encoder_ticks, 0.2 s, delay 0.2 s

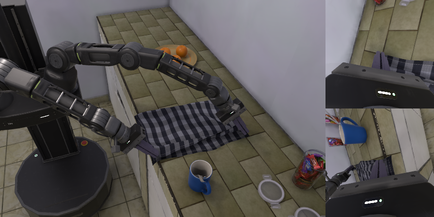R joints -47 80 3 56 0 13 54, 513 452 40, 30 68 -67, -5 -69 -72, 2. L joints 52 57 -1 35 -15 32 -53, 530 854 42, 38 52 -76, 3 -83 -55, 3. Torso joints 570. Camera 1091 252 879, -67 26 -70, 35 94 2
1512,2962,2088,2688,2050,2193,2658,2,2645,2696,2032,2445,1876,2411,1440,3,570

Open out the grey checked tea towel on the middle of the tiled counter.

1517,2981,2091,2677,2049,2187,2652,28,2645,2680,2028,2504,1872,2370,1446,28,570
